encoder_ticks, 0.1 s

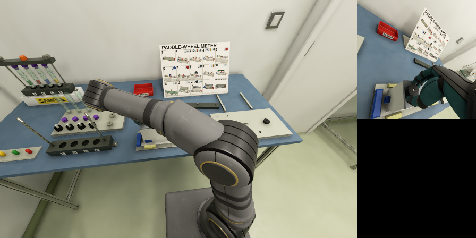R joints -36 11 18 86 -39 88 99, 390 249 140, -1 1 -100, 74 -67 -1, 23, tips 10 21 104, 20 56 105, 5 56 105. Torso joints 407. Base. Head -7 47. Camera 18 150 529, 68 -8 -73, -12 -99 0
1635,2173,2248,3024,1600,3054,3172,23,10,21,104,20,56,105,5,56,105,407,0,0,2048,1970,2584

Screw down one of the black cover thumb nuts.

1566,2301,2183,2852,1628,3254,3384,9,11,21,104,20,57,105,6,56,105,407,0,0,2048,1971,2584
